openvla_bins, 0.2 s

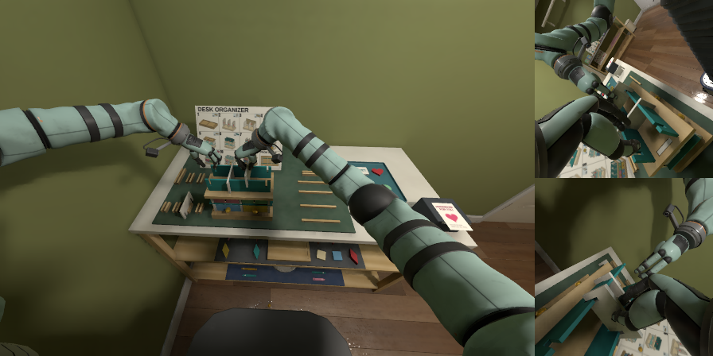R -67 -34 594, 1 56 83, -100 -3 3, 0, tips 13 32 104, 18 44 105, 1 44 105. L -192 -44 586, 1 56 83, -100 -4 4, 25, tips 13 -21 104, 18 -58 106, 4 -58 105. Base. Camera 1443, 0 -69 -72

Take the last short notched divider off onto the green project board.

128 127 127 128 128 128 0 127 128 128 128 128 128 128 128 128 128 128 128 128 128 128 78 128 128 128 128 128 128 128 128 128 128 128 128
